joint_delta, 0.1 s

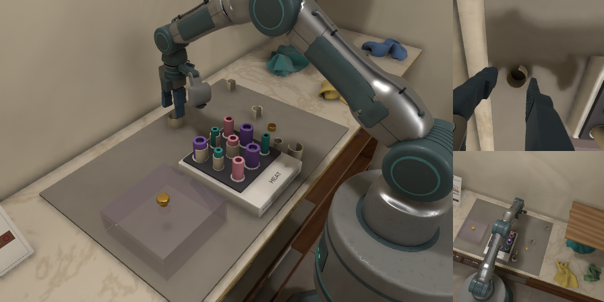R joints 22 53 68 0 58 -82, 672 -262 73, 0 0 -100, -86 51 0, 55. Torso joints 151. Camera 239 601 727, 23 -73 -65, -95 -31 1

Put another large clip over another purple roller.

R500515499500486500500
